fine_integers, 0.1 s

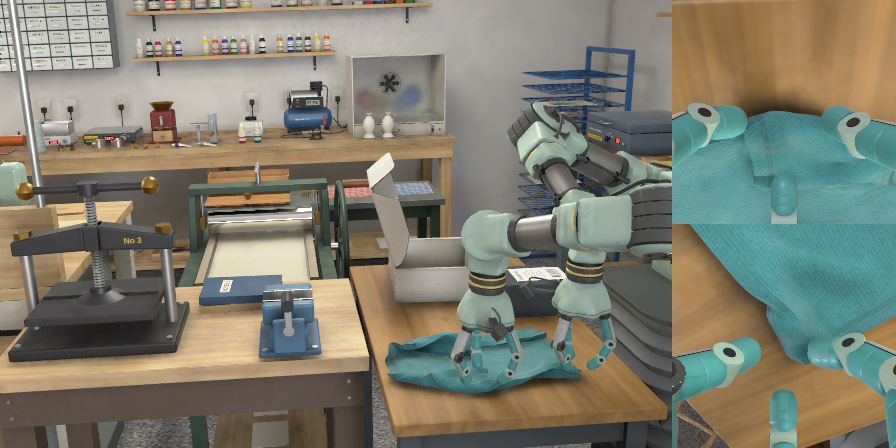R 362 119 42, 3 -1 -100, -85 -52 -2, 34, tips 0 -25 146, 22 13 146, -22 12 146. L 535 142 43, 2 -4 -100, 89 46 0, 52, tips 0 34 147, 29 -17 147, -29 -17 147. Base. Camera 852 1243 622, -7 -96 -27, -100 8 -3
36231,11941,4174,-27359,15307,-409,3403,0,-2471,14644,2188,1256,14625,-2196,1217,14627,53458,14230,4333,16083,26553,-382,5181,0,3394,14677,2933,-1686,14652,-2947,-1683,14673,0,0,0

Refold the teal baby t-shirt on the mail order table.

36340,11725,2992,-27406,15328,-554,3408,0,-2481,14643,2205,1253,14621,-2213,1214,14622,53367,14196,3081,16074,26553,-389,5191,0,3354,14675,2896,-1651,14644,-2935,-1675,14667,-2,-9,0
